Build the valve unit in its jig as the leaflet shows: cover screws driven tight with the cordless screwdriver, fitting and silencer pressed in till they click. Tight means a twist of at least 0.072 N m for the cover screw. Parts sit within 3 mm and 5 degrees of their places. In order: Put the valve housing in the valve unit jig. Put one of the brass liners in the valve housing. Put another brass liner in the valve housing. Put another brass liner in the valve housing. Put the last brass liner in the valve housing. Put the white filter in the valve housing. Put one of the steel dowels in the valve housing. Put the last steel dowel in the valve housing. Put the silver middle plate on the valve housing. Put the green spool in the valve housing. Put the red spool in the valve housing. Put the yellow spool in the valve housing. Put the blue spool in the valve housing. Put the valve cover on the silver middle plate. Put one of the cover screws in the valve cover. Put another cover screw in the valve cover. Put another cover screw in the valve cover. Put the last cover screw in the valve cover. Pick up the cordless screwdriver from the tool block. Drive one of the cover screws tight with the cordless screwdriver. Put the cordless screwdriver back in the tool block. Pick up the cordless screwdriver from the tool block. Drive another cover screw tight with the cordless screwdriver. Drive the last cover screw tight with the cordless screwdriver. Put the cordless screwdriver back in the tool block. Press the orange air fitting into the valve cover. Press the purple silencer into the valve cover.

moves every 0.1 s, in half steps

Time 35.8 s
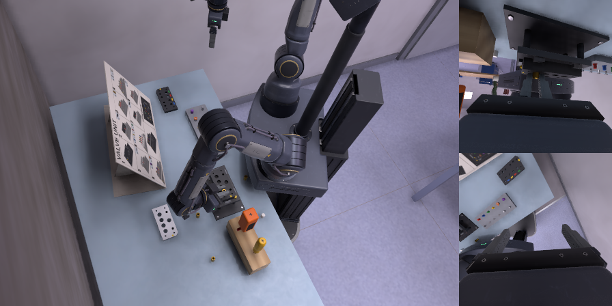C559 R515758527500600500508500600110e591682534 L534812393566559547442501581018e518707388

hold
hold
hold
L499482499
L494466495500498500500
L488460489496492504500
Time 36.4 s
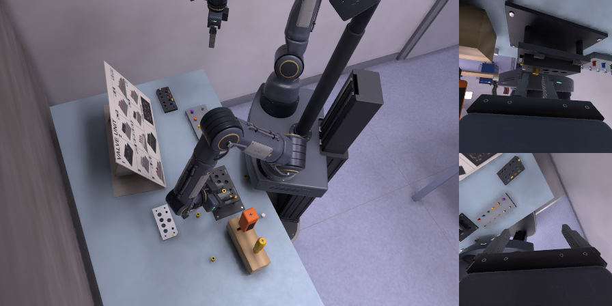C559 R514758527500600500508500600110e591682534 L533809392566559547442501581028e520705388

L482466487492484506504
L481478488485476508500
L481490491482472511500
L485496492482472511500
L484498491482470511500
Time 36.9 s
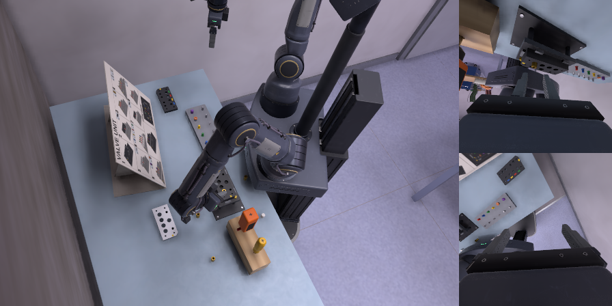C559 R515758527500600500508500600110e591682534 L528804389550570551426505567032e529697387

L483498490482470511500
L481498491482470511500
L480498490479470511500
L481498488479470511503
L482498487481470512500
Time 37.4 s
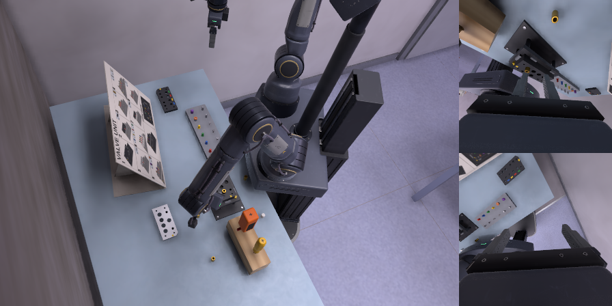C559 R515758527500600500508500600110e591682534 L523804387529583548410507543032e538691387

L485500487481470512500
L485500487481470512497
L484502488482470511500
L484502488482470511500
L484504488481470509500e526486513
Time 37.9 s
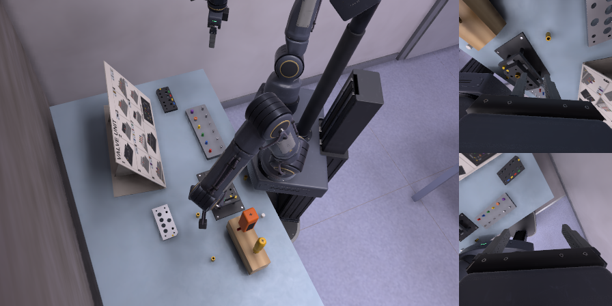C559 R515758527500600500508500600110e591682534 L518804383508592538401502515035e547686387

L485506487479470505500e514490521
L487508485479470500500
L488512484479470497500
L489516485479470497500
L489518485479470497500
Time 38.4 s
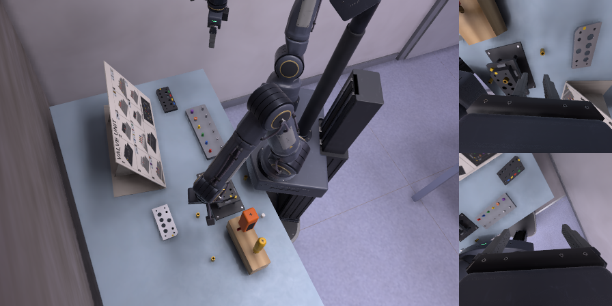C559 R514758527500600500508500600110e591682534 L514807379500598521401503487032e547685394

L491518483479470497500
L491520486479470497500
L492520488479472497500
L495516490483478498500
L500510492487484499500
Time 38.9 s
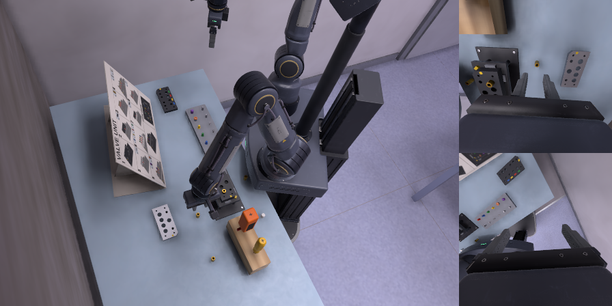C559 R514758527500600500508500600110e591682534 L511813376500600502408501462032e539688406

hold
hold
hold
L501500501
L497500503 B500500502
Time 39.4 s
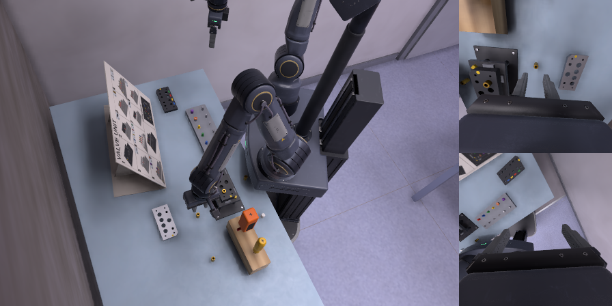C559 R515758527500600500508500600110e591682534 L511813376500600500409500459032e538688407

L495500506 B499501503
L492500509500502500500 B498501505
L492498512500504500500 B498501507
L489498515500504500500 B497501509
L484498518500504500500 B497502510
